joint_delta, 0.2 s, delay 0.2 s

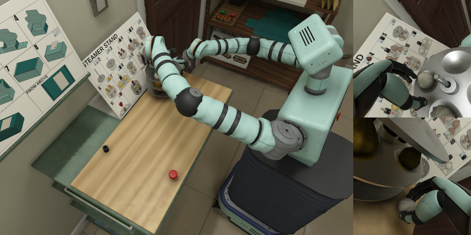R joints 85 26 -52 74 69 -94 79, 662 -10 886, 0 0 -100, 99 13 0, 27, tips 13 19 104, 20 59 105, 5 59 105. L joints 115 49 -93 62 119 -61 33, 713 134 1009, 0 0 -100, -92 38 0, 42, tips 12 -12 104, 20 -67 105, 5 -67 105. Torso joints 167. Base. Camera 126 767 1795, 33 -49 -81, -81 -58 1

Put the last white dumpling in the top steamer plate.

R563535527510592427507485t500507499i500496499m500495499 L475611498543536512405498t500499500i500501500m501501500 B500500500
